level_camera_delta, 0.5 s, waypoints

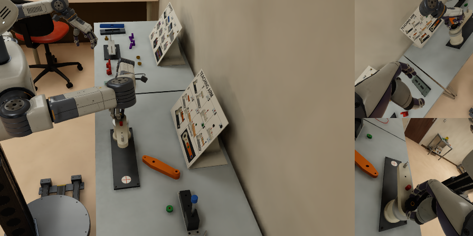R -211 966 1129, 0 100 0, -36 1 -93, 31, tips 15 23 125, 24 68 126, 6 69 126, -10 40 66, -21 39 60. L -429 814 1490, 0 100 0, -99 0 15, 65, tips 15 -7 125, 24 -87 126, 7 -87 126, -10 -41 66, -22 -39 60. Base. Camera 1119, 4 65 76, 100 -6 0

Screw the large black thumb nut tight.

R500501500500519500482t502519495i499488496m499491497r500500497l500500497 L500500500500500500499t500500500i500500500m500499500r500500500l500500500
